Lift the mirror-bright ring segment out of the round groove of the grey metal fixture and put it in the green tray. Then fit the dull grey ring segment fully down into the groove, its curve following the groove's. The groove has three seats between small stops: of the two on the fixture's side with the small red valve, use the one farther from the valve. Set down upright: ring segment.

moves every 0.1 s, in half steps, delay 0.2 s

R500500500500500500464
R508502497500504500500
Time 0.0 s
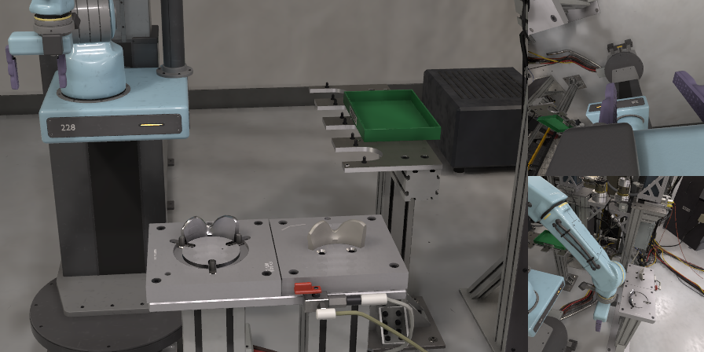C525 R409626621500600500400500491072e411525686

R517508493500510500500
R528512490500514500500
R531514487500518500500
R537516485500520500500
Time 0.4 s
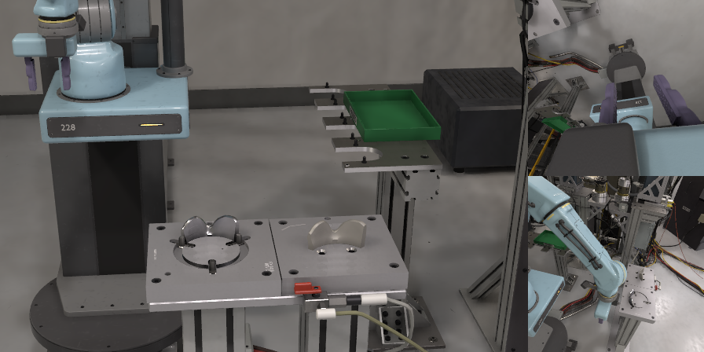C525 R411626621500600500400500495048e412525685

R539518484500522500500
R545520483500524500500
R548522482500526500500
R548522480500528500500
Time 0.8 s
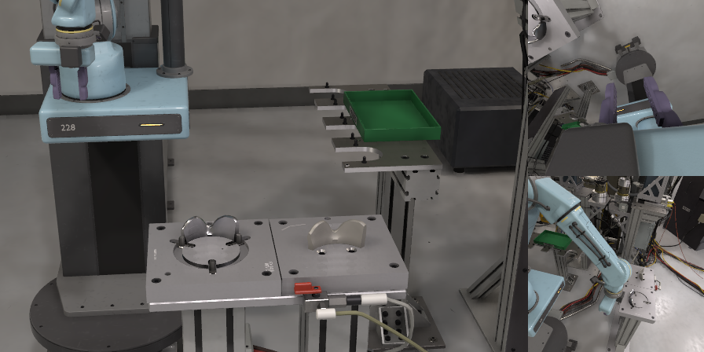C525 R420630617500600500401500512036e416528681

R551520479500528500500
R554520478500528500500
R553522480500528500500
R550522481498528499500
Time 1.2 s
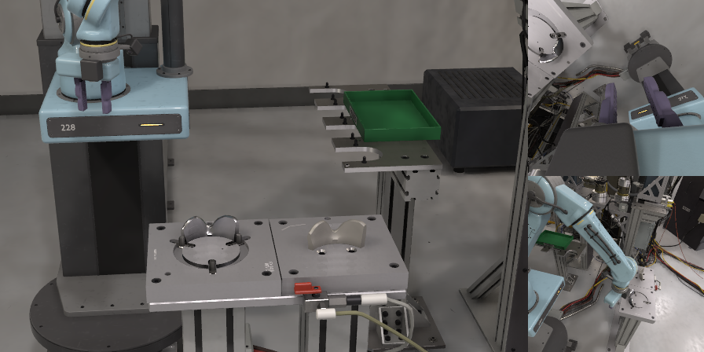C525 R431635612500600500406500533036e423532676

R548522480498528499500
R548520482500526500500
R545520483500524500500
R541518485500522500500
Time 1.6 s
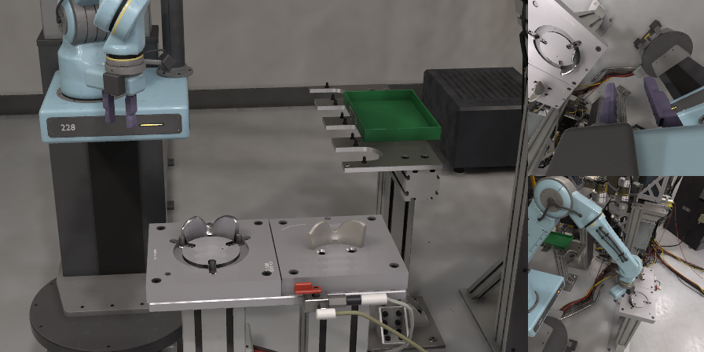C525 R442640608500600500415500553036e432537671

R537516485500520500500
R532512485498518499500
R529512488500516500500
R520508492500510500500
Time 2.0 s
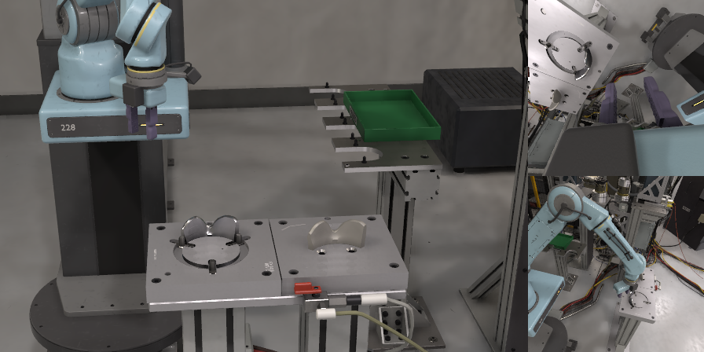C525 R451644604500600500425500566036e439542668

hold
R500500500
hold
hold
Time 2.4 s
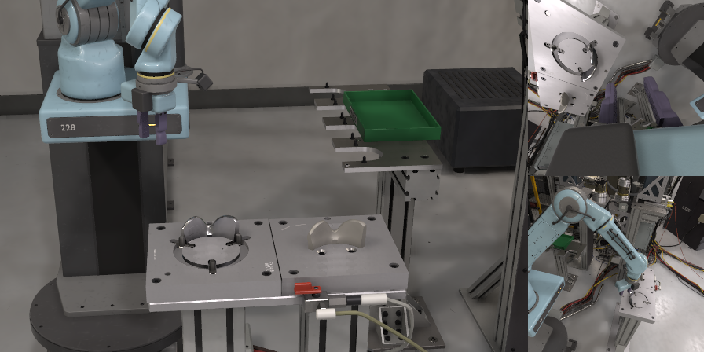C525 R455645603500600500429500571036e443544667

R505504498500504500500
R511510497500510500500
R517516493500516500500
R520520492500520500500
R525524490500522500500
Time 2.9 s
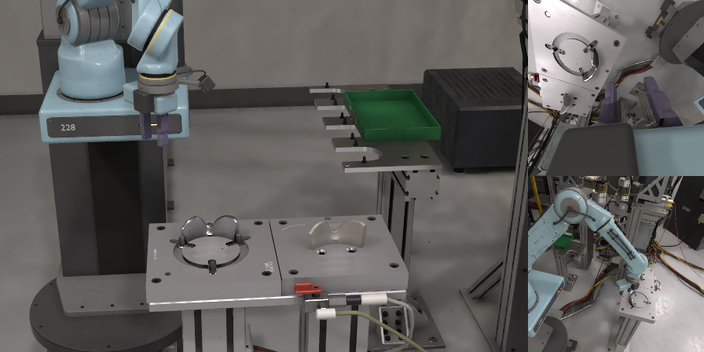C525 R456646603500600500432500573036e444545666

R526524489500524500500
R528524490500526500500
R531526489500528500500
R533528488498528499500
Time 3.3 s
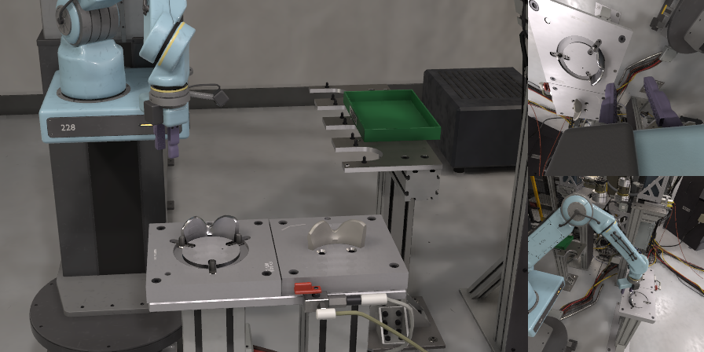C525 R461651600500600500445500583036e449550664

R531530487498528499500
R529528488500528500500
R528526490500526500500
R528524490501524498500
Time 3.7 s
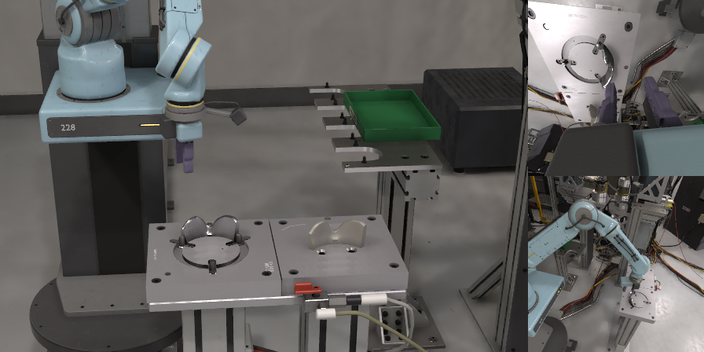C525 R468657598500600500464500593036e456557662

R525522490501522498500
R521520490500520500500
R517516493500516500500
R512512495498510499500
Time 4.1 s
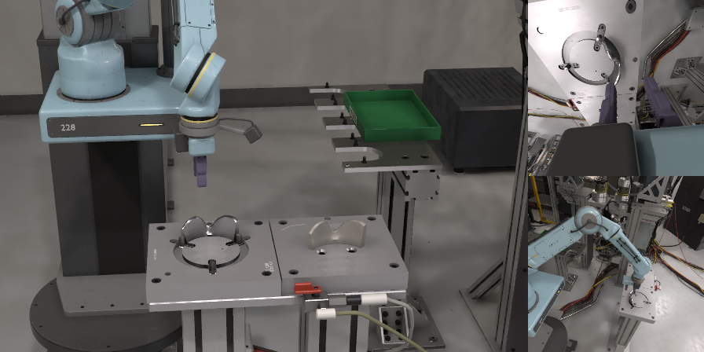C525 R474662595500600501483499598036e461564660

hold
hold
R500500500500500500500
R500500500
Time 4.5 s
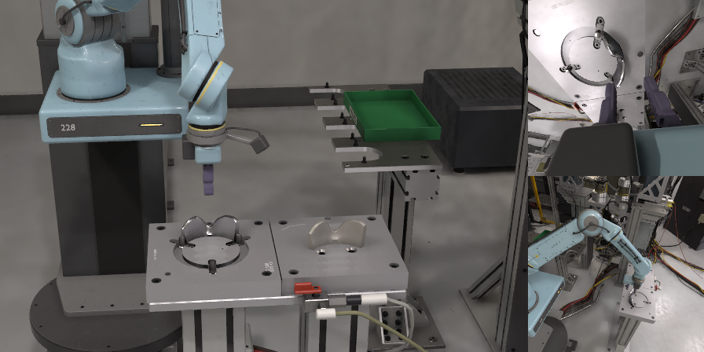C525 R476665594500600500491500600036e463567660

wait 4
R498502499500498500500
R496504498500494500500
R495510497500486500500
R492514498500480500500
R490518497500476500500
R490520497500474500500
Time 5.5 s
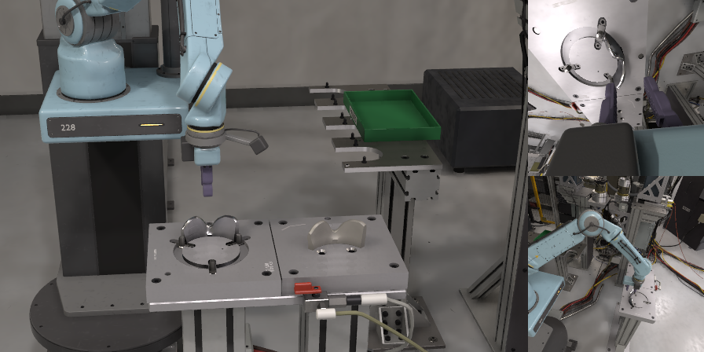C525 R476666594500600500485500599036e463567659

R488522496500474500500
R487522498500472500500
R490518497500474500500
R493516496500480500500
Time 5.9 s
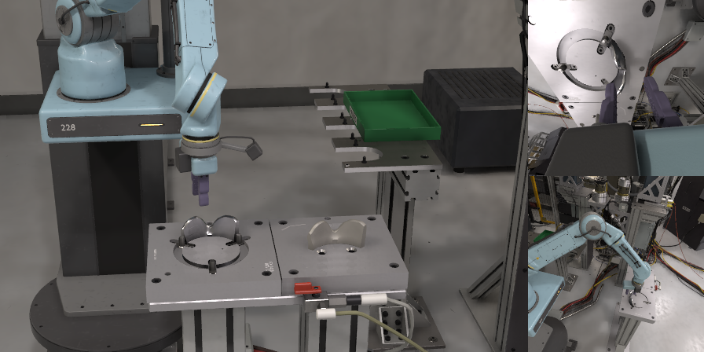C525 R473670593500600500467500594036e460569656

R495510497500486500500
R496506498500490500500
hold
R498502499
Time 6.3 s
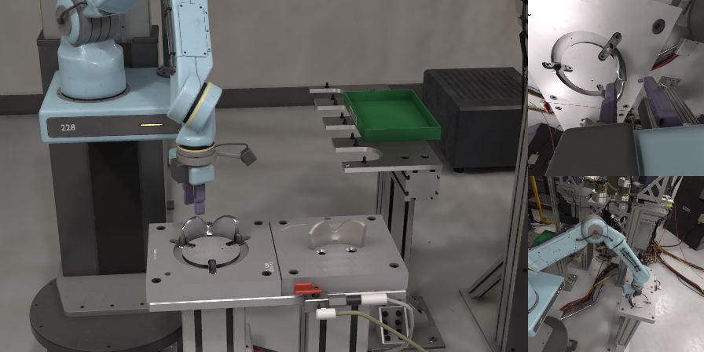C525 R472674593500600500452500588036e458570653

hold
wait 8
R502502501
R501506503
R499510502
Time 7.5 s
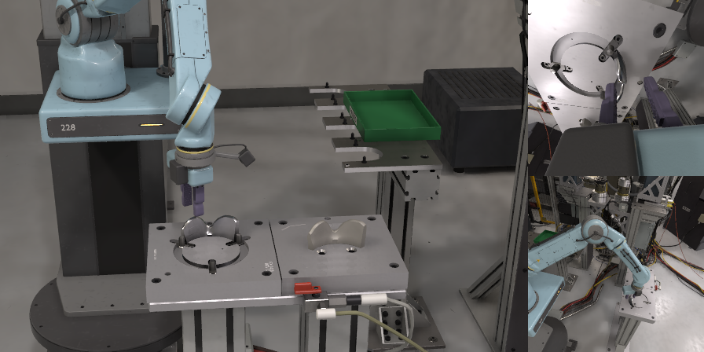C525 R471674592500600500450500587036e458570653

R499512502
R500512500
R500512500
R500512500
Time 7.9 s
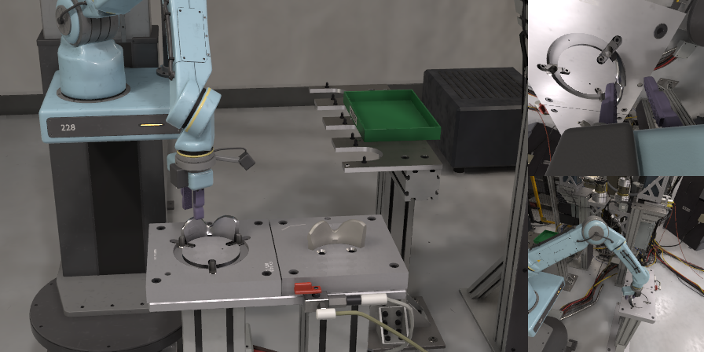C525 R471676593500600500450500587036e458571652

R500512500
R500510500
R500510500
R500512500
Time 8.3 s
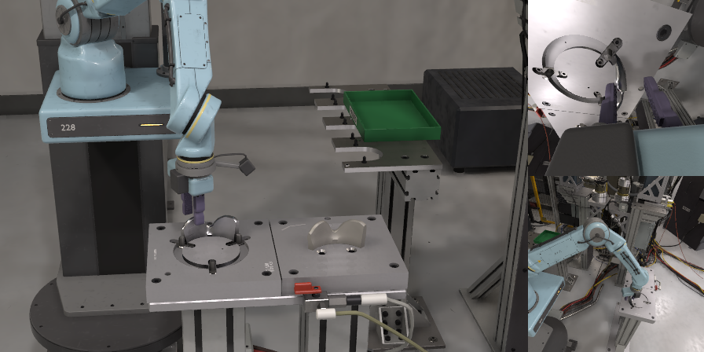C525 R471679593500600500450500587036e458573652

R500512500
R499510502
R499510502
R501512503
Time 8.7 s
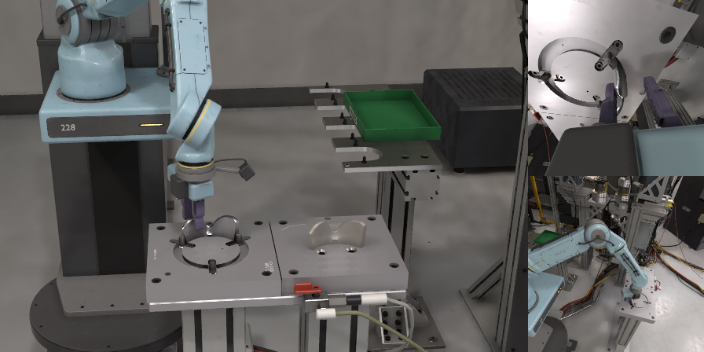C525 R471682593500600500450500587036e459574651

R501512503
R499510502
R500508500
R500506500
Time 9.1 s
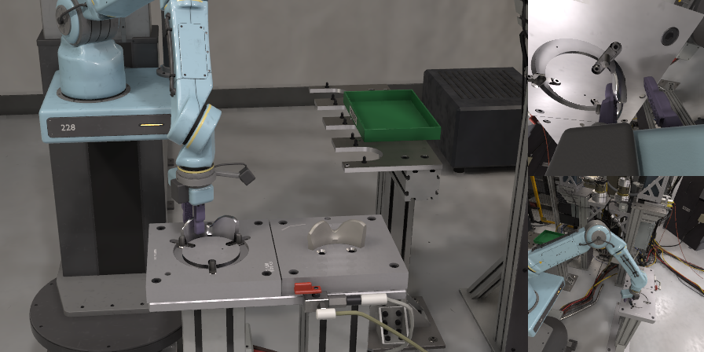C525 R471684593500600500450500587036e459575650

R500504500
hold
hold
R500500500500500500464
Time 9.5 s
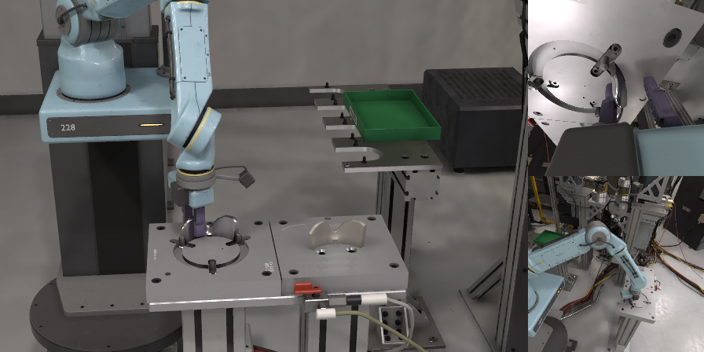C525 R471685593500600500450500587036e459576650

hold
hold
hold
R499500502
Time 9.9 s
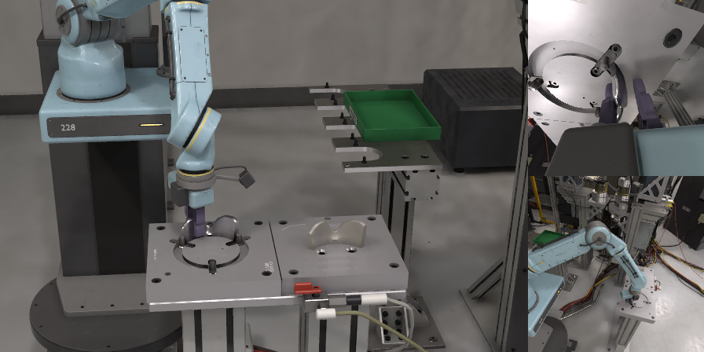C525 R471685593500600500450500587022e459576650

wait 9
R499500502
hold
hold
R500498500
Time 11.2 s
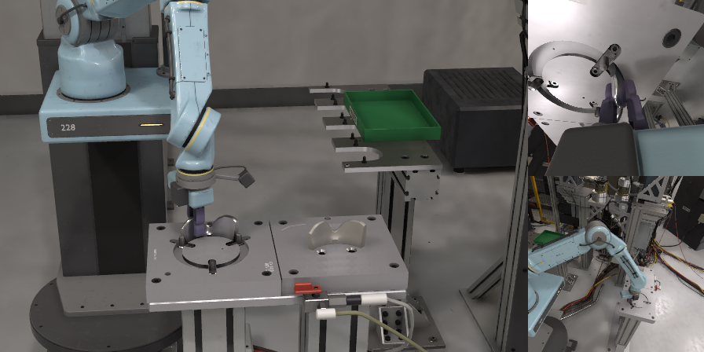C525 R471685594500600500450501587012e459576650

R500494500
R500490500
R500484500
R500480500
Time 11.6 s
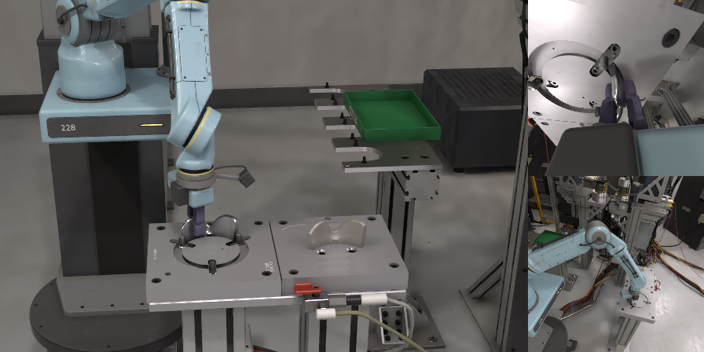C525 R471685594500600500450500587012e459576650

R500478500
R500474500
R500470500
R500470500
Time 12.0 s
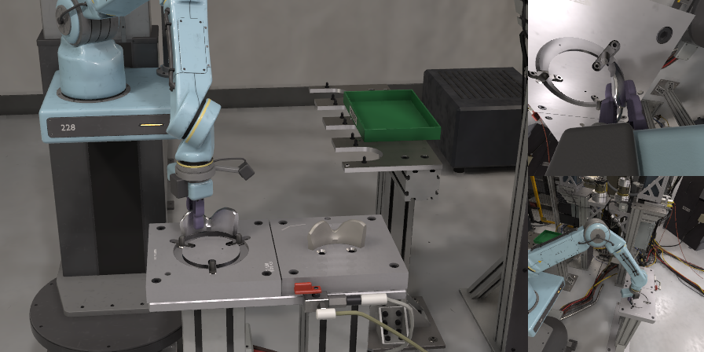C525 R471681594500600500450500587012e459574651

R500470500
R500472500
R500472500
R500474500
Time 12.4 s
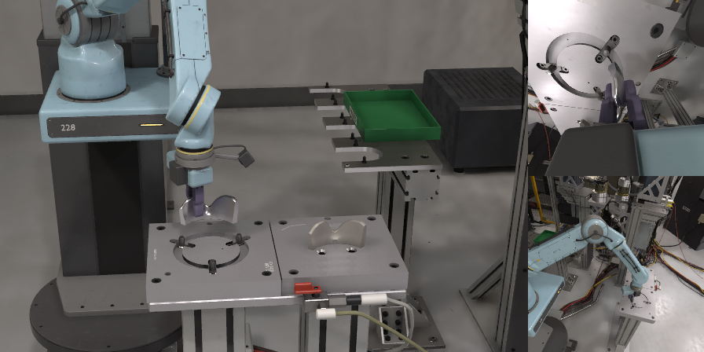C525 R471675594500600500450500587012e458570653

R500476500
R500480500
R500482500
R500486500
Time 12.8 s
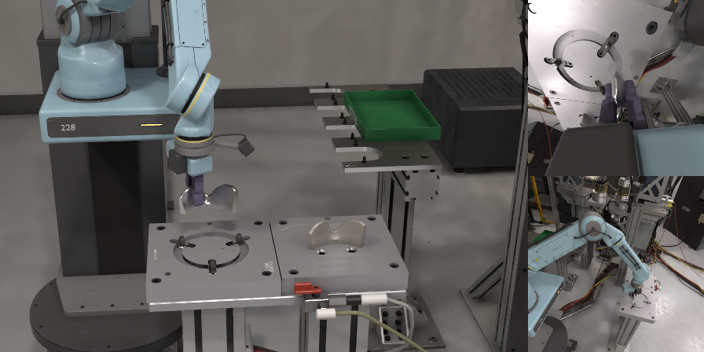C525 R471670594500600500450500587012e457567655

R500492500
hold
hold
hold
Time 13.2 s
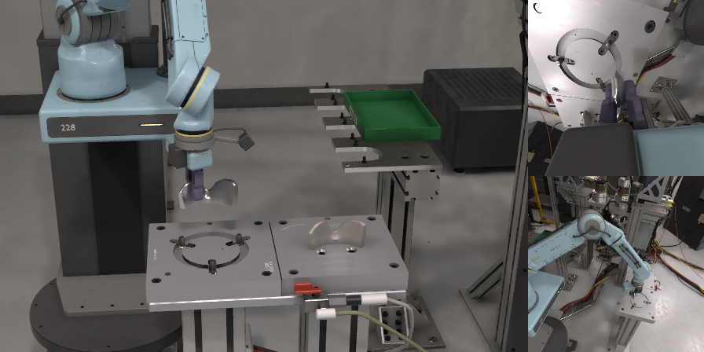C525 R471667594500600500450500587012e457565656

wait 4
B500500501
B500500506
B500500514
B500500522
B500500529
B500500536
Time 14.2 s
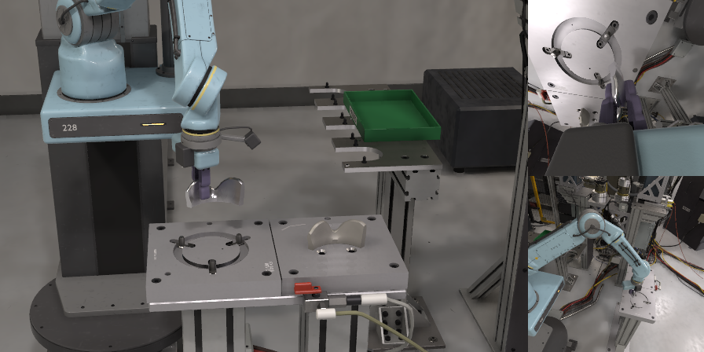C525 R475667596500600500448500585012e458565657

B500500543
B500500549
B500500555
B500500560
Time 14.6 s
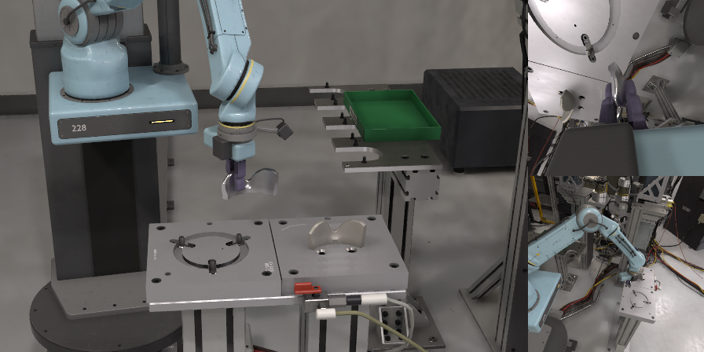C525 R489667603500600500440500580012e467565663

B500500566
B500500569
B500500573
B500500575
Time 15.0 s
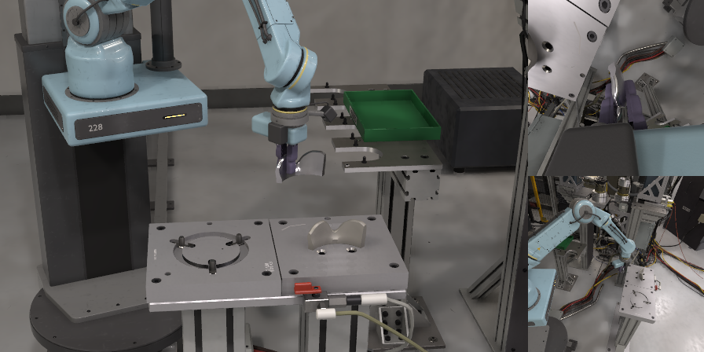C525 R516667625500600500424500565012e480565676

B500500578
B500500581
B500500582
B500500583
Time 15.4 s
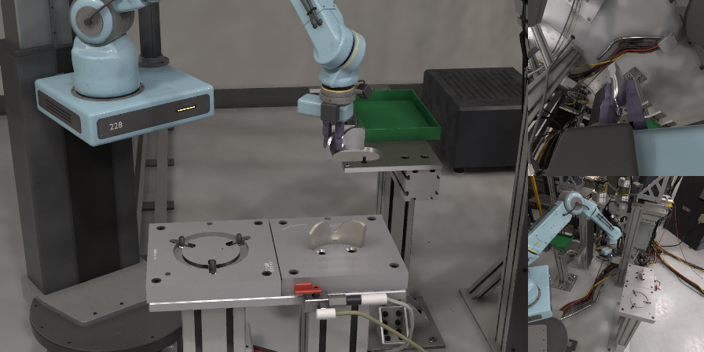C525 R539667654500600500411500545012e492565696

B500500583
B500500580
B500500579
B500500575
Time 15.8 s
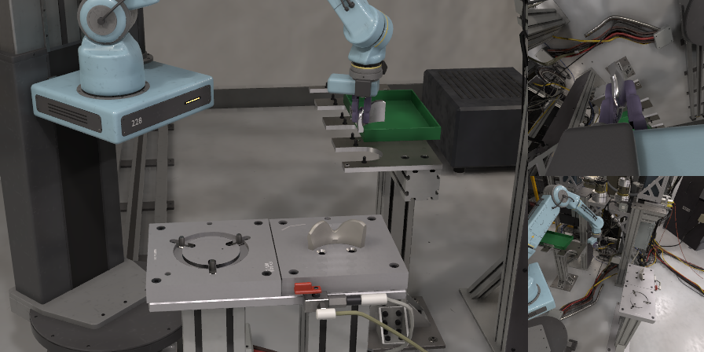C525 R556668692500600500402500522012e500565720

B500500574
B500500568
B500500564
B500500559
